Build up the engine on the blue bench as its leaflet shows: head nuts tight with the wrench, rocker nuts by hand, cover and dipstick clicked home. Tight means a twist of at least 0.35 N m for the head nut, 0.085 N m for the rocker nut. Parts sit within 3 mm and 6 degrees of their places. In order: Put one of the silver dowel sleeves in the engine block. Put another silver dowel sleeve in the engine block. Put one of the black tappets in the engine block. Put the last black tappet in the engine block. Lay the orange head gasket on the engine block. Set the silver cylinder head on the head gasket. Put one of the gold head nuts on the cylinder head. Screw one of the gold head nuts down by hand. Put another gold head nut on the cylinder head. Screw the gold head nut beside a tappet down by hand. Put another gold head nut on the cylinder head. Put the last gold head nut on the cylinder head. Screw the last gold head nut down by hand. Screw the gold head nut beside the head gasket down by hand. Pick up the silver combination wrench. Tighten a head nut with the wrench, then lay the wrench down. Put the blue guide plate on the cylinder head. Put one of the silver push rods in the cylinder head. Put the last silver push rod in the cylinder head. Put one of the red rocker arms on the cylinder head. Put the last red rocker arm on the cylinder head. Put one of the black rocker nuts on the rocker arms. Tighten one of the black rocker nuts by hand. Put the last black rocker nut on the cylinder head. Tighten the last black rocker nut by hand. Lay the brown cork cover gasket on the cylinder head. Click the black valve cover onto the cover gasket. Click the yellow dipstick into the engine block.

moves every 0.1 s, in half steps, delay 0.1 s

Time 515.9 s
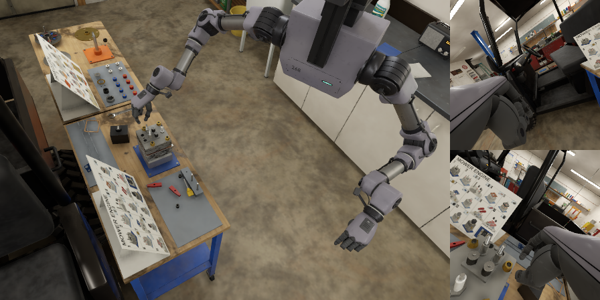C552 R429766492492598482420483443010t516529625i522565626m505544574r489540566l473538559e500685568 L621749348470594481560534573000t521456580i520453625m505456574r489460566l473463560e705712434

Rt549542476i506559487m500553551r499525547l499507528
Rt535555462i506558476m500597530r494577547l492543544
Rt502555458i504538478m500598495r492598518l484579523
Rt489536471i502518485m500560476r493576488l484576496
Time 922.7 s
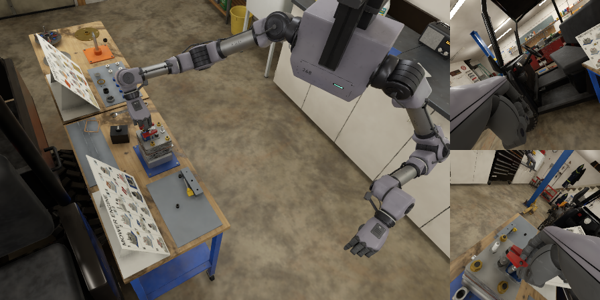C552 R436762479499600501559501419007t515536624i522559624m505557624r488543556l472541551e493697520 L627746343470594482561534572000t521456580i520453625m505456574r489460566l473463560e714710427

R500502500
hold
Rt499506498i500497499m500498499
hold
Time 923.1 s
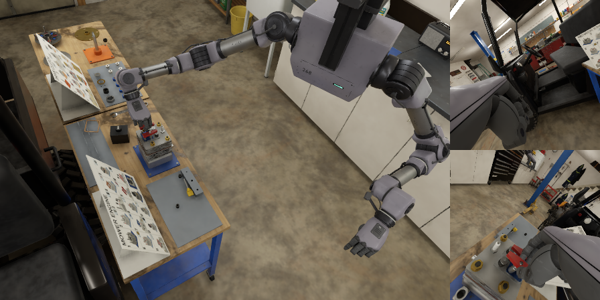C552 R436762479499600501559501419007t515536624i522559624m505557624r488543556l472541551e493697520 L627746343470594482561534572000t521456580i520453625m505456574r489460566l473463560e714710427

Rt500504499
Rt501501500i500499500m500499500
Rt501499500i500501500m500499500
Rm500501500
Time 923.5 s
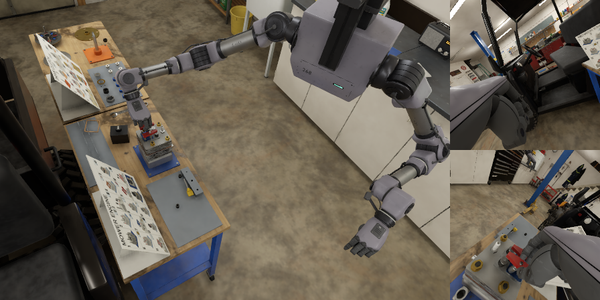C552 R436762479499600501559501419008t515535624i522559624m505557625r488543556l472541551e494697520 L627746343470594482561534572000t521456580i520453625m505456574r489460566l473463560e714710427

Rt500499500i500501500
Rt500499500i500502500m500501500
Rt500497500i500503500m500503500
Rt500496500i500504500m500505500r500500501l500499501
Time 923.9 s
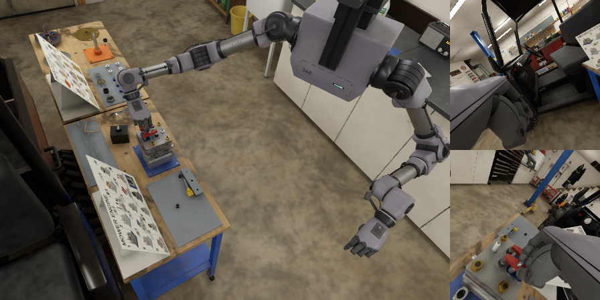C552 R436762479499600501559501419011t515534624i522561624m505558624r488543556l472541551e494697520 L627746343470594482561534572000t521456580i520453625m505456574r489460566l473463560e714710427

Rt500496500m500506500r500499505l500499504
Rt500497501i500502501r500497506
Rm500503501r500498507l500499504
R498500502i500501501r500499505l500499504
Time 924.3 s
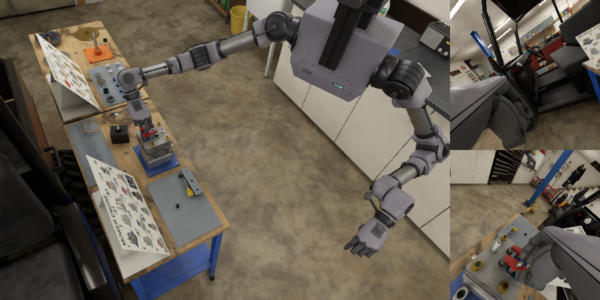C552 R436762479499600501559501419020t515529624i522565625m505565625r489541561l472540554e494697520 L627746343470594482561534572000t521456580i520453625m505456574r489460566l473463560e714710427

R498498502t500499500r500500504l500499504
R498494500l500499503
R500488500l500499502
R500480500t500498500i500502500m500502500
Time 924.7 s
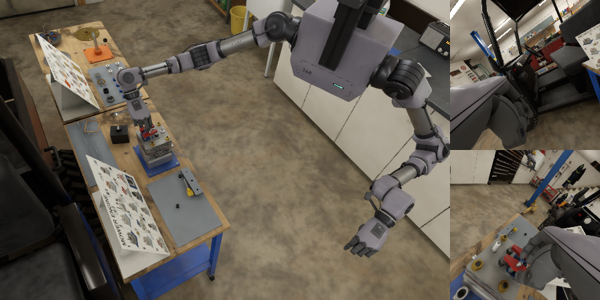C552 R435762480499600501559501419022t515528625i522566626m505566625r489540566l473538559e493697520 L627746343470594482561534572000t521456580i520453625m505456574r489460566l473463560e714710427

R500474500t500499500i500501500m500501500
R500472500t500496500i500504500m500504500
R500474500
R500480500i500503500m500503500
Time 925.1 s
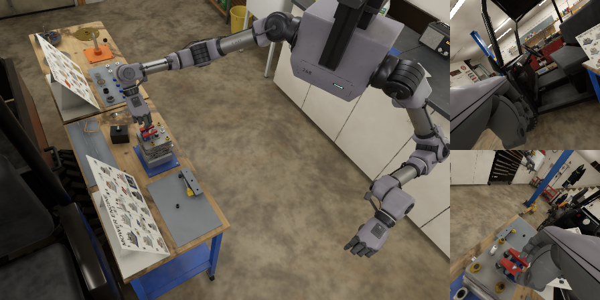C552 R435756480499600501559501419028t515525625i522568626m505568625r489540566l473538559e493695523 L627746343470594482561534572000t521456580i520453625m505456574r489460566l473463560e714710427

R500486500
hold
hold
R500500498
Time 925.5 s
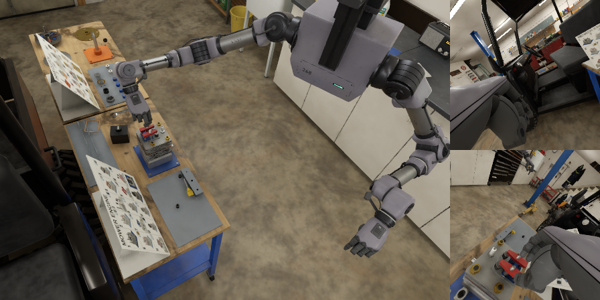C552 R435754480499600501559501419031t515524625i523570626m505570625r489540566l473538559e493694525 L627746343470594482561534572000t521456580i520453625m505456574r489460566l473463560e714710427

hold
hold
Rt500496501i500505501m500496498
Rt500485502i502516502m500483486
Rt500473501i502526501m500476470
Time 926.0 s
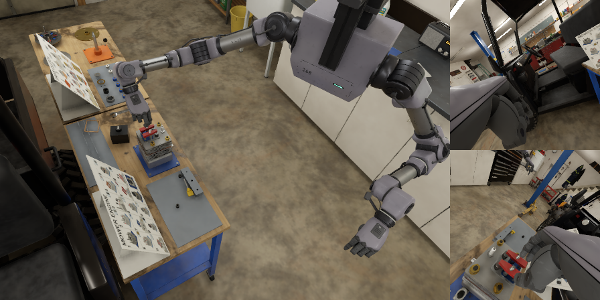C552 R435754480499600501559501419032t515523625i523571626m505570625r489540566l473538559e493694525 L627746343470594482561534572000t521456580i520453625m505456574r489460566l473463560e714710427

Rt500471498i502525499m500479456
Rt501478496i502519497m500489468
Rm500497483
Rm500499494
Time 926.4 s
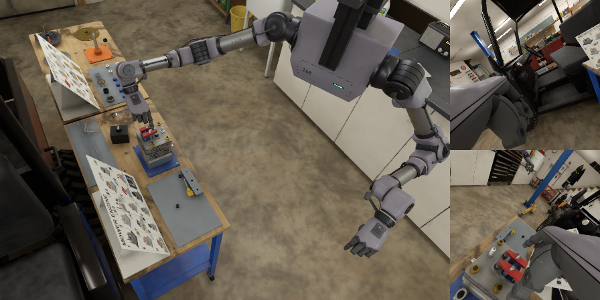C552 R435754480499600501559501419064t515493624i525600626m505543582r489540566l473538559e493694525 L627746343470594482561534572000t521456580i520453625m505456574r489460566l473463560e714710427

Rm500501496
Rm500501497
hold
hold
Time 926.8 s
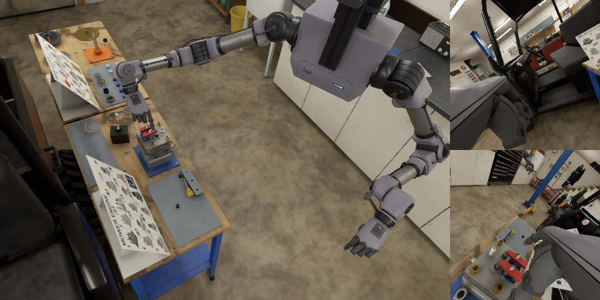C552 R435754480499600501559501419071t516487623i526605624m505543575r489540566l473538559e493694525 L627746343470594482561534572000t521456580i520453625m505456574r489460566l473463560e714710427

R508500488500508500500t499507501i499494501
R519498475500516500500t499510501i499491501
R532500460500526500500t500512501i499489501
R540502448500532500500t500511500i499490500
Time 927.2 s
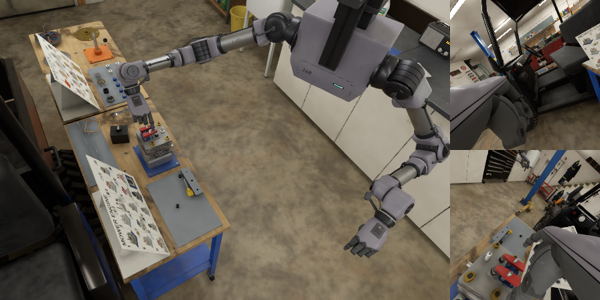C552 R438754476499600501552502415060t515495624i525597626m505543575r489540566l473538559e494695528 L627746343470594482561534572000t521456580i520453625m505456574r489460566l473463560e714710427

R544502439500538500500t500511500i499490500
R544502439498538500500t500511500i499489500
R544502439498538500500t500511500i499489500
R544506439498538498500t500511500i499489500
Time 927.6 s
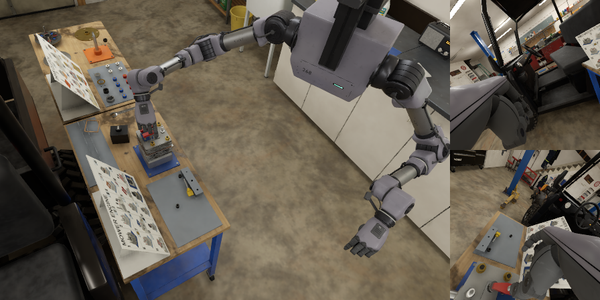C552 R447754464499600502528502404040t515509624i524584626m505543575r489540566l473538559e498697536 L627746343470594482561534572000t521456580i520453625m505456574r489460566l473463560e714710427

R540520438498538500500t500511500i499489500
R538536437498538500500t500509500i499489500
R536544437498538500500t500507500i500495500
R532548438500538500500t500498500i500498500
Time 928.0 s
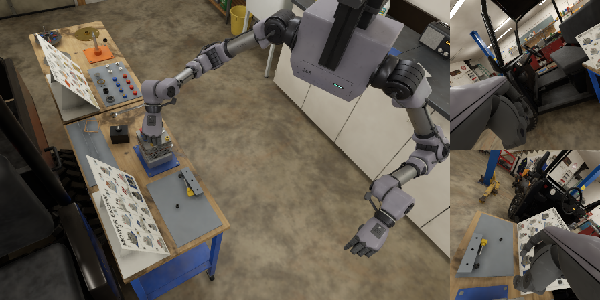C552 R455759452501600501501501400020t515521624i523570626m505543575r489540566l473538559e506706535 L627746343470594482561534572000t521456580i520453625m505456574r489460566l473463560e714710427

R530550438500538502500t500502500i499494499m500500499r500500499l500500499
R529552436500538502500t500499500i500498500r500500501l500499500
R531554436500538502500t500504500i500499500r500500501l500500501
R532552440500538502500t500504499i500497499r500499500l500500501
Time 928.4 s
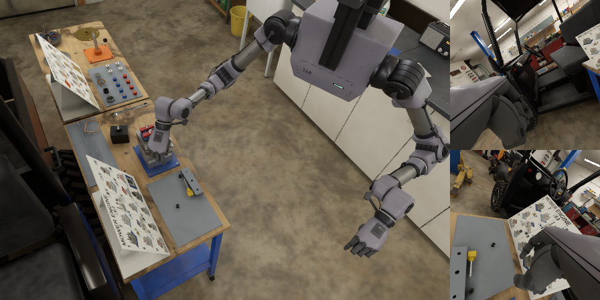C552 R461769439501600501474501403018t515522624i522567625m505543574r489540566l473537559e520721522 L627746343470594481561534572000t521456580i520453625m505456574r489460566l473463560e714710427

R532552440500538502500t500501500i500501500m500500501r500500499
R532550440500538502500t500501500i500499500
R532550440500536502500t500504500i500497500m500500499l500500499
R530554440500536502500t500508498i499492498m500500497r500500497l500500497
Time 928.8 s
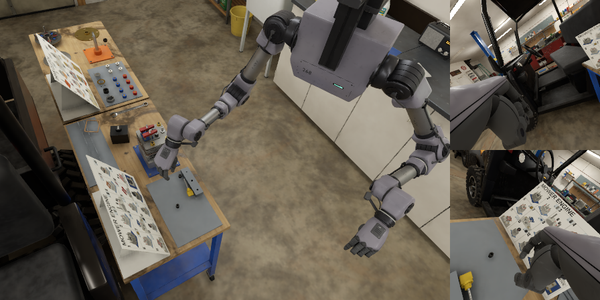C552 R468780426501600500449501414015t515524624i522566625m505543574r489540565l473538560e535730506 L627746343470594481561534572000t521456580i520453625m505456574r489460566l473463560e714710427

R530568440502536502500t500500501i500502500m500501500r500500501l500500499
R529578443502532502500t500497501m500500501l500500501
R524584452500526502500m500500502r500500502
R515580466500518502500
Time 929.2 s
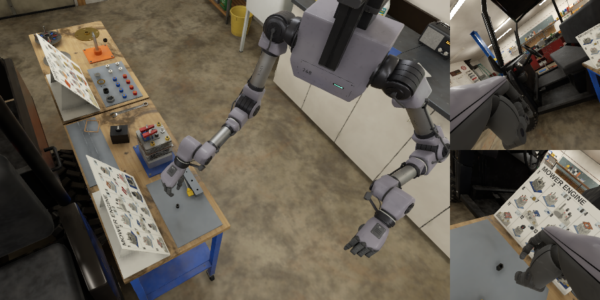C552 R474793414501600501430501429014t515526625i522566625m505544574r489540566l473537559e545731490 L627746343470594481561534572000t521456580i520453625m505456574r489460566l473463560e714710427

R510566479500510502500
R505546487500506500500
R503524495
hold
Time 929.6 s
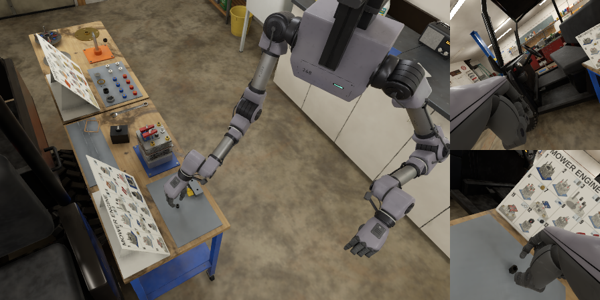C552 R476805410501600500425501434015t515525625i522567625m505544574r489540566l473538560e546729481 L627746343470594482561534572000t521456580i520453625m505456574r489460566l473463560e714710427

R500502500
hold
hold
R500506502t500502500
R500510502t500505499i500498500
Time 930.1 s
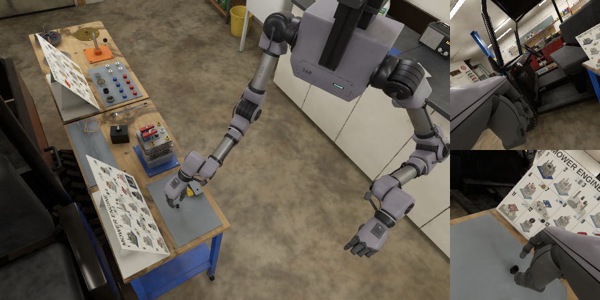C552 R476806410501600500425501434015t515525625i522567625m505544574r489540566l473538560e546729480 L627746343470594482561534572000t521456580i520453625m505456574r489460566l473463560e714710427

R498518502t500509498i499494499m500500497r500500498l500500498
R498520500500502502500t500501500i500501500m500499500r500500501l500500499
R498524502t500497501i500501501m500500501r500500501l500500501
R500522502t500495501i500502501r500500501l500500501
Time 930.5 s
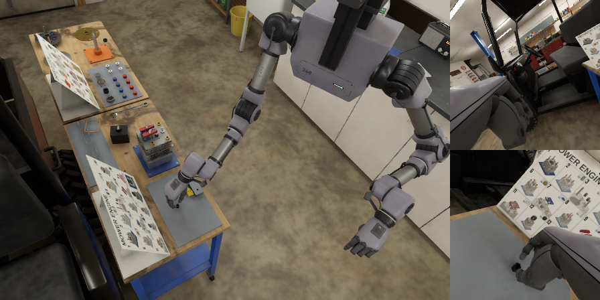C552 R475809410500600501424501435007t515532623i522564625m505543573r489540565l473538558e545728479 L627746343470594482561534572000t521456580i520453625m505456574r489460566l473463560e714710427

R498518502
R498512500
R500506500
hold
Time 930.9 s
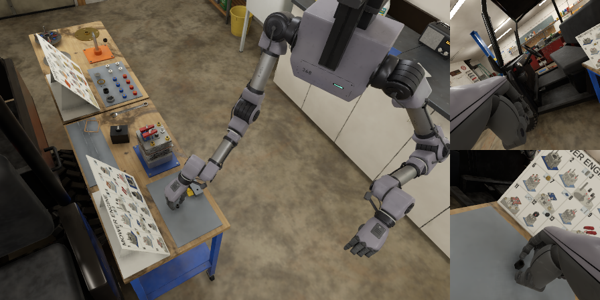C552 R475813411500600501424501435013t515527624i522566626m505544575r489540566l473538560e544727478 L627746343470594482561534572000t521456580i520453625m505456574r489460566l473463560e714710427

hold
Rt500505500i500496500
Rt500506500i499494500
Rt500506500
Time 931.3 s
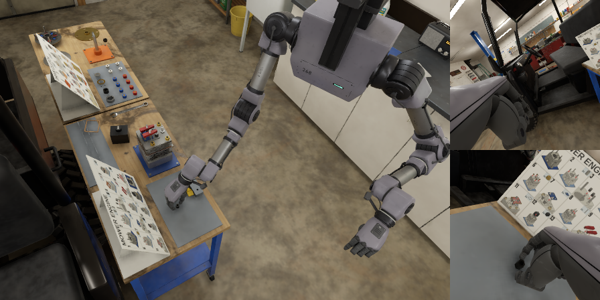C552 R475813411500600501424500435010t515529625i522564626m505544575r489540566l473538560e544727478 L627746343470594482561534572000t521456580i520453625m505456574r489460566l473463560e714710427

Rt500505500i499494500
Rt500505500i499494500
Rt500505500
Rt501504499i500495498m500500499r500500499
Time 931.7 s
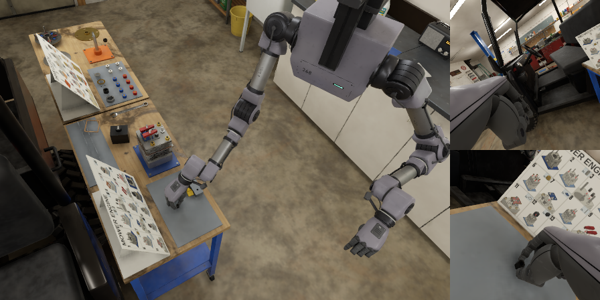C552 R475813411500600501424500435002t515533625i521559627m505544575r489540566l473538560e544727478 L627746343470594482561534572000t521456580i520453625m505456574r489460566l473463560e714710427

Rt501508497i499491496m500500497r500500497l500500498
Rt501509497
Rt501511497i499489497m500500497r500500497l500500497
Rt502511497i499490497m500500497r500500497
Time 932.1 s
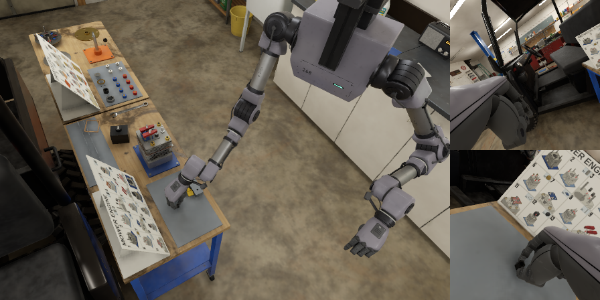C552 R475813411500600501424501435001t514534624i521557626m505544572r489540564l473538558e544727478 L627746343470594482561534572000t521456580i520453625m505456574r489460566l473463560e714710427

Rm500500497r500500497l500500498
Rt503510497m500500497r500500497l500500498
R500498500
R500492500m500500497r500501497l500500498
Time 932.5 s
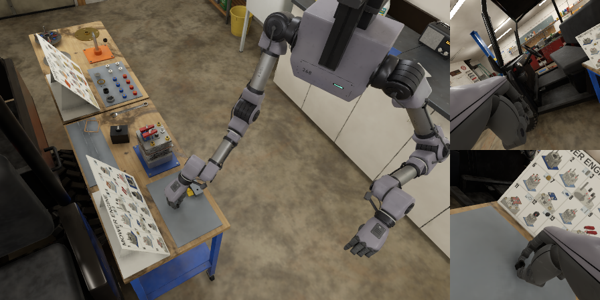C552 R475813411500600501424500435001t514535624i521557626m505544568r489540560l473538555e544727478 L627746343470594482561534572000t521456580i520453625m505456574r489460566l473463560e714710427

R500486500
R500478500m500500497r500501498l500501498
R500472502
R499464504500496498500t503510497m500501497r500501499l500501498
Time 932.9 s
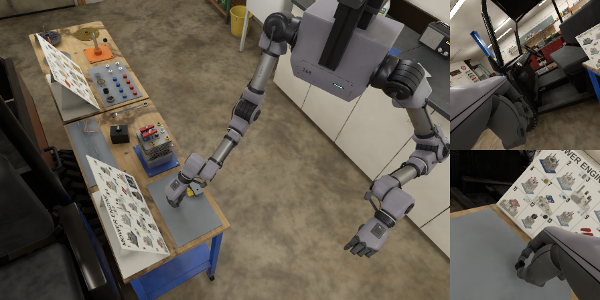C552 R475809411500600501424500435001t514535624i521558626m505544565r488541557l473538553e545728479 L627746343470594482561534572000t521456580i520453625m505456574r489460566l473463560e714710427

R493452508500490500500
R488436513500484500500
R485428526500478500500i499489496r500501499l500501499
R480434541502472498500
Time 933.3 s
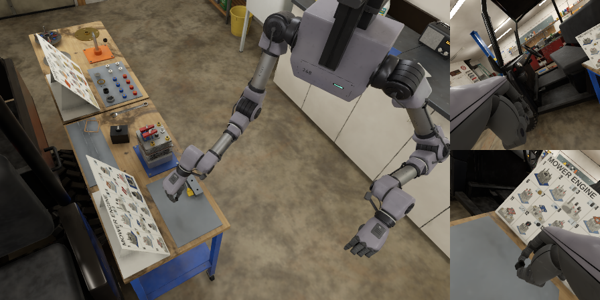C552 R474798413500600500429500429001t514535624i521558626m505545563r488542557l473539551e546730485 L627746343470594482561534572000t521456580i520453625m505456574r489460566l473463560e714710427

R476440550502470498500
R472438553500468500500
R472438553500466500500
R472440553500466498500
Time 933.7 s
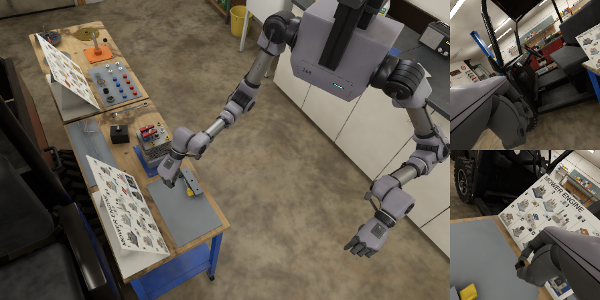C552 R469785423499600501446500416001t514535624i521557626m505545563r488543556l472540551e541731497 L627746343470594482561534572000t521456580i520453625m505456574r489460566l473463560e714710427

R471438553500466498500
R472438553500468498500
R474440553500468498500
R474440553500468498500
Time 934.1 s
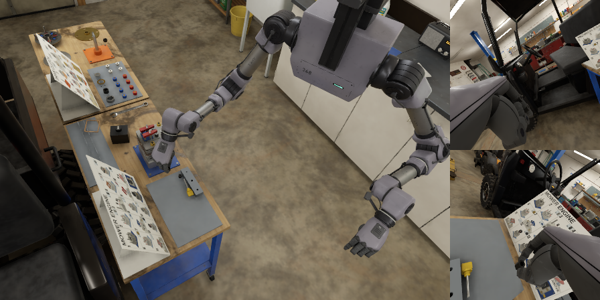C552 R464773433500600500468500405001t514535624i521557626m505545563r488543556l472540551e529727512 L627746343470594482561534572000t521456580i520453625m505456574r489460566l473463560e714710427

R471438555500466498500t504510497l500501500
R469438556500466498500
R467450556500468498500
R464468559502466498500
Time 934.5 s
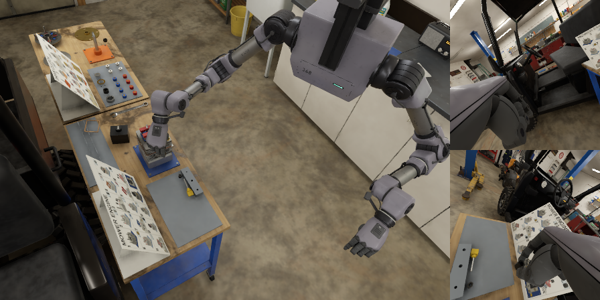C552 R459761444500600500491500400001t515534624i521557626m505545563r488543556l472540551e515717527 L627746343470594482561534572000t521456580i520453625m505456574r489460566l473463560e714710427

R458480562502466498500
R456484561500466498500
R454484563498466500500
R458486562500466500500
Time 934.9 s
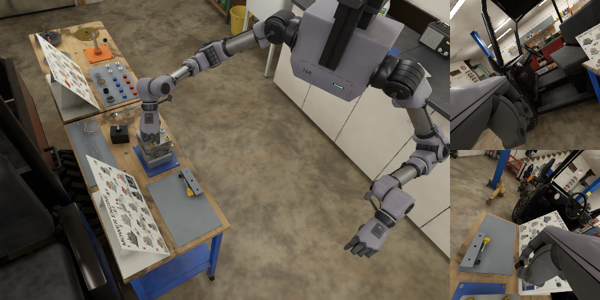C552 R450756457500600501516501401002t515534624i521557626m505545563r488543556l472541551e504704535 L627746343470594482561534572000t521456580i520453625m505456574r489460566l473463560e714710427

R458490562500468500500
R455494567500472498500
R457498566502478500500
R464502561502484500500
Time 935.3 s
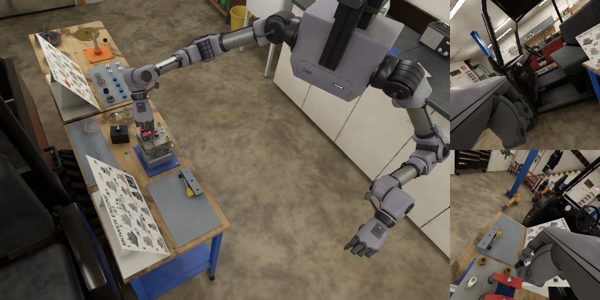C552 R441754470500600500537500407002t515534624i521557626m505545563r488543556l472541551e497696535 L627746343470594482561534572000t521456580i520453625m505456574r489460566l473463560e714710427

R471508547502488500500
R480512531500492500500
R489512517
hold
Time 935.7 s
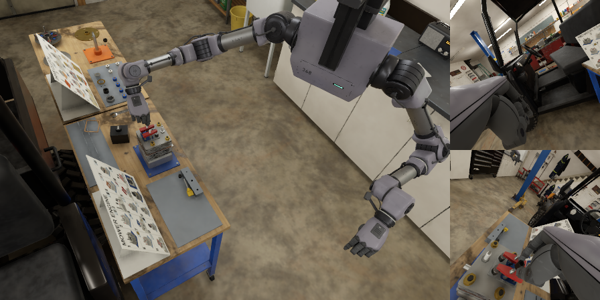C552 R436756479500600500544500410002t515534624i521557626m505545563r488543556l472541551e495694531 L627746343470594482561534572000t521456580i520453625m505456574r489460566l473463560e714710427

R498502502
hold
hold
R500502502
R500504502
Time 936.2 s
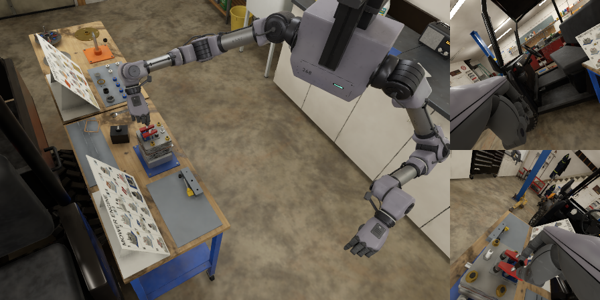C552 R436756479500600500544500410002t515534624i521557626m505545563r488543556l472541551e494694531 L627746343470594482561534572000t521456580i520453625m505456574r489460566l473463560e714710427

R500506502
R500506502t501510497
R500506502
R500506500
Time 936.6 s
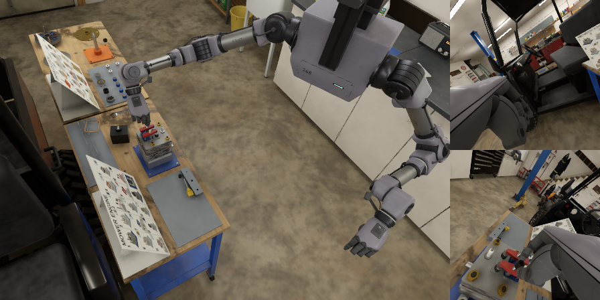C552 R436758480500600500544500410001t515534624i521557626m505545563r488543556l472541551e495695530 L627746343470594482561534572000t521456580i520453625m505456574r489460566l473463560e714710427

R500504500
R500504500
R498504500
R500506500
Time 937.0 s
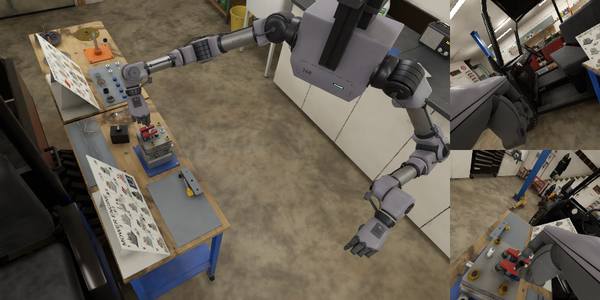C552 R436759480500600500544500410000t514536624i521556626m505545563r488543556l472541551e495695530 L627746343470594482561534572000t521456580i520453625m505456574r489460566l473463560e714710427

R500508500
R502510500
R502510500
R502510500
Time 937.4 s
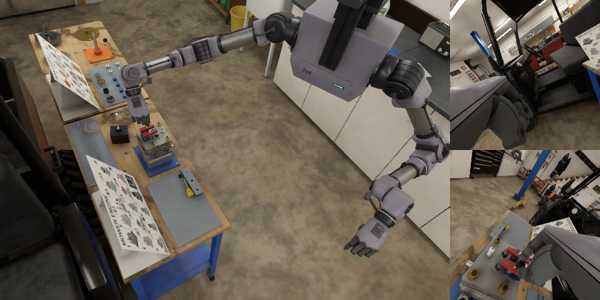C552 R436759480500600500544500410000t514535624i521555625m505545563r488543556l472541551e495695529 L627746343470594482561534572000t521456580i520453625m505456574r489460566l473463560e714710427

R502510500t503510498i499492497
R504512499t502511497
hold
hold
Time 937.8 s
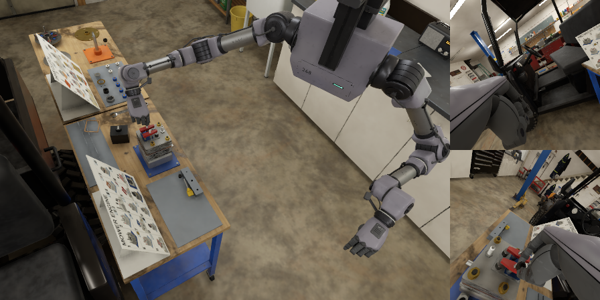C552 R435759480500600500544500410000t513534625i521552624m505545563r488543556l472541551e495696529 L627747343470594482561534572000t521456580i520453625m505456574r489460566l473463560e714710427

hold
R508508500
R510504500
R510504500
